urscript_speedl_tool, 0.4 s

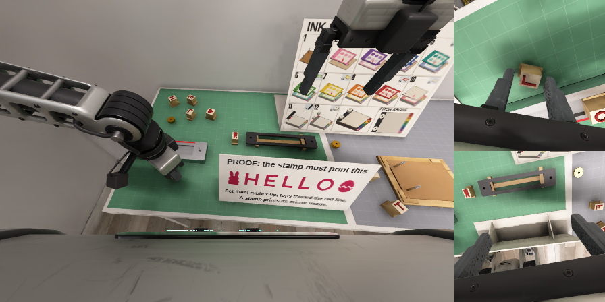R 202 174 241, 0 100 0, 100 0 0, 110. L -153 383 167, 0 100 0, -78 0 63, 42. Base. Head 0 59. Camera 418, 0 86 52, 100 0 0

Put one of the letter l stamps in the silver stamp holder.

speedl(in_tool([0.000, 0.000, 0.000, 0.00, 0.00, 0.00]), a=5) # right
rq_move(0) # right
speedl(in_tool([-0.003, 0.001, 0.019, 0.00, 0.00, 0.00]), a=5) # left
rq_move(157) # left
set_base([0.000, 0.000, 0.000])
set_head([0.00, 0.00])
